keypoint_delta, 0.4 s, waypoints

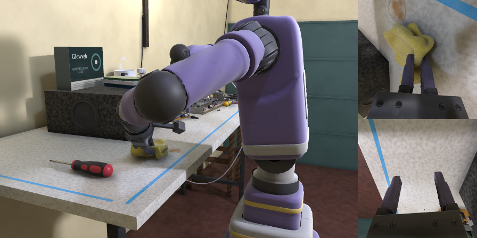R 2 197 1028, 0 100 0, -97 0 25, 50. L -77 264 811, 16 72 67, -17 69 -70, 9. Camera 298, 0 22 98, 100 0 0

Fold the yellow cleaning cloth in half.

R501500501498501500498501500 L500504496500498503499504496
